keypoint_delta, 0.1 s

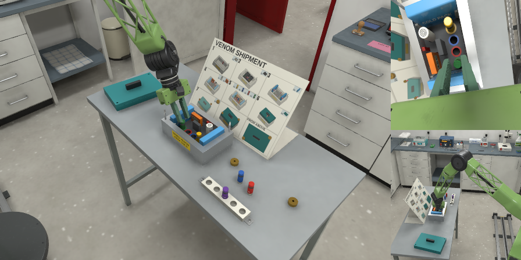R -46 731 832, 30 90 -32, -75 1 -67, 23. Base. Camera 818, -1 68 73, 100 1 0

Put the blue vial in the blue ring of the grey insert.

R515481469506500519509504516 B500500500
